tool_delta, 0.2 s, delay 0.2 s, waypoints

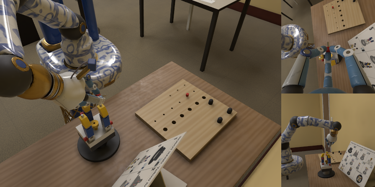R -134 424 412, 40 75 52, 6 55 -84, 8, tips 0 -13 146, 11 6 146, -9 5 145. Base. Camera 704, -1 71 71, 100 2 0

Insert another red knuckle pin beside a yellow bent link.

R431555472515530476492t500512494i486488490m510495494 B500500500
